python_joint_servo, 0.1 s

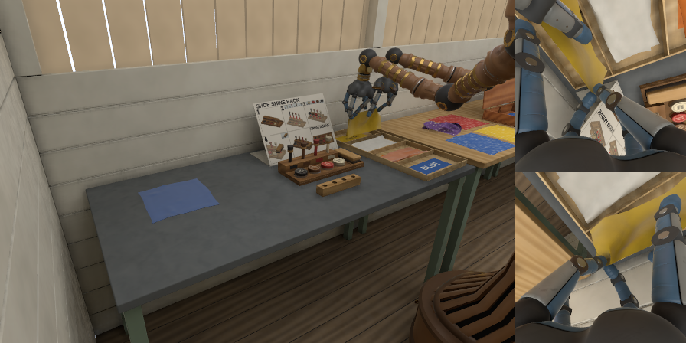R joints 19 58 -57 72 43 -99 21, 848 -111 164, 14 0 -99, 95 27 14, 0, tips 0 3 175, 123 0 175, 1 22 175, -123 0 175. L joints -39 53 50 77 -39 -103 7, 828 94 171, 14 0 -99, -93 -35 -13, 0, tips 0 -4 177, 128 0 172, -1 -24 175, -35 0 179. Torso joints 401. Base. Camera -379 1367 640, 79 -45 -42, -50 -86 -1
right.servo_j([0.326, 1.010, -0.995, 1.262, 0.744, -1.731, 0.362])
right.gripper.move(0.000)
right.move_thumb(0.000, 0.003, 0.175)
right.move_index(0.123, 0.000, 0.175)
right.move_middle(0.001, 0.022, 0.175)
right.move_ring(-0.123, 0.000, 0.175)
left.servo_j([-0.686, 0.931, 0.868, 1.337, -0.683, -1.803, 0.130])
left.gripper.move(0.000)
left.move_thumb(0.000, -0.004, 0.177)
left.move_index(0.128, 0.000, 0.172)
left.move_middle(-0.001, -0.024, 0.175)
left.move_ring(-0.035, 0.000, 0.179)
torso.move(0.401)
base.move(0.000, 0.000, 0.000)

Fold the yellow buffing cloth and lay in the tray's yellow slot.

right.servo_j([0.324, 1.029, -0.985, 1.273, 0.757, -1.759, 0.369])
right.move_thumb(0.000, 0.005, 0.173)
right.move_index(0.129, 0.000, 0.170)
right.move_middle(0.000, 0.018, 0.173)
right.move_ring(-0.129, 0.000, 0.170)
left.servo_j([-0.683, 0.951, 0.858, 1.347, -0.697, -1.831, 0.122])
left.gripper.move(0.001)
left.move_thumb(0.000, -0.008, 0.175)
left.move_index(0.129, 0.000, 0.171)
left.move_middle(0.000, -0.018, 0.173)
torso.move(0.383)
